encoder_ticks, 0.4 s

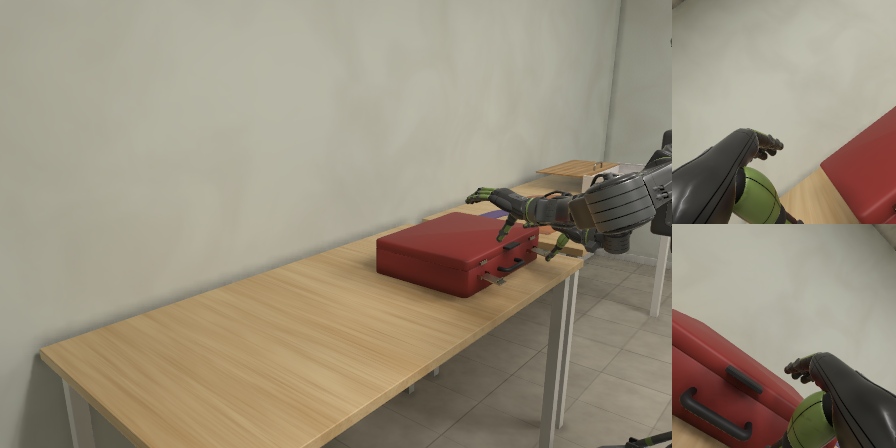R joints 57 30 -113 119 -40 -101 107, 447 -68 120, 77 1 -64, 64 0 77, 96, tips 15 -12 123, 21 106 124, 4 106 125, -12 107 121, -28 104 102. L joints 115 91 -142 142 -28 -45 106, 439 269 263, 71 -12 -69, -68 11 -72, 96, tips 15 12 123, 21 -106 124, 4 -106 126, -13 -107 122, -28 -104 102. Torso joints 441. Base. Camera -226 1513 628, 67 -69 -26, -72 -69 -2
2695,2385,765,3400,1588,904,3262,96,15,-12,123,21,106,124,4,106,125,-12,107,121,-28,104,102,3358,3080,434,3669,1728,1532,3250,96,15,12,123,21,-106,124,4,-106,126,-13,-107,122,-28,-104,102,441,0,0,2048

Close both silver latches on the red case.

2694,2449,744,3417,1545,925,3291,96,15,-13,123,21,106,124,4,106,125,-12,106,122,-28,104,103,3083,2879,532,3636,1576,1274,3380,96,15,12,123,21,-106,124,4,-106,126,-13,-107,122,-28,-104,103,441,0,0,2048
